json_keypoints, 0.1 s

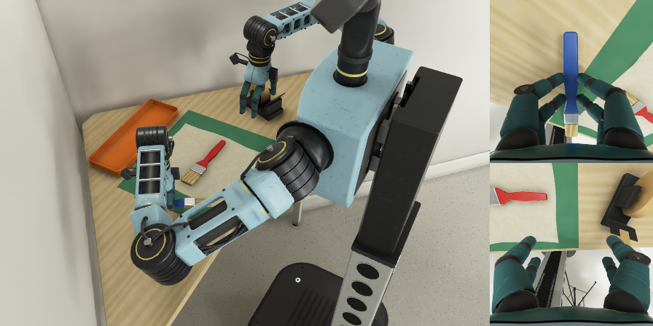R 350 -168 995, 1 1 -100, 0 -100 -1, 101, tips 19 -59 131, 19 58 131, -19 58 131, -19 -58 131. L 416 213 899, 0 0 -100, 54 -84 0, 14, tips 19 14 130, 19 -16 131, -19 -16 131, -19 15 130. Base. Camera -164 804 1884, 34 -60 -72, -87 -50 0
{"right": {"points": [349.0, -168.6, 1115.5, 349.7, -107.6, 995.8, 349.6, -228.2, 995.1], "thumb": [18.6, -58.5, 131.2], "index": [18.6, 58.4, 131.0], "middle": [-18.6, 58.4, 131.0], "ring": [-18.6, -58.4, 131.0]}, "left": {"points": [415.8, 212.9, 1018.7, 425.1, 198.5, 898.7, 406.5, 227.4, 898.7], "thumb": [18.6, 14.5, 130.2], "index": [18.6, -16.1, 130.5], "middle": [-18.6, -15.5, 130.8], "ring": [-18.6, 15.1, 130.5]}, "base": [0.0, 0.0, 0.000]}

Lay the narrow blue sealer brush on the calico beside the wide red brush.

{"right": {"points": [345.6, -167.3, 1105.9, 346.9, -110.8, 986.2, 346.8, -222.8, 985.6], "thumb": [18.6, -53.5, 131.1], "index": [18.6, 53.3, 131.1], "middle": [-18.6, 53.3, 131.1], "ring": [-18.6, -53.4, 131.0]}, "left": {"points": [419.1, 168.0, 1020.1, 420.6, 158.0, 900.0, 417.2, 178.1, 900.1], "thumb": [18.6, 3.3, 125.5], "index": [18.6, 2.7, 122.3], "middle": [-18.6, 3.2, 122.5], "ring": [-18.6, -3.2, 122.4]}, "base": [-0.1, -0.1, 0.000]}
